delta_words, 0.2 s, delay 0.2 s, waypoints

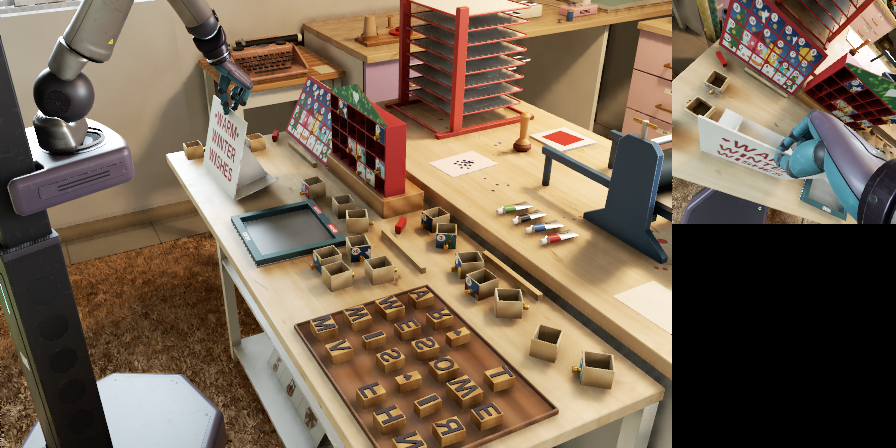R -286 588 1667, -27 96 -10, 90 29 32, 0, tips 15 38 124, 17 50 125, 6 45 63, -10 43 56, -22 41 51. Base. Camera 788, -1 49 87, 100 3 0

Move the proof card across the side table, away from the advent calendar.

R left 24 near 11 tipaway 0 open 1t502516494i503483492m500500500r500500500l500500500 B500500500
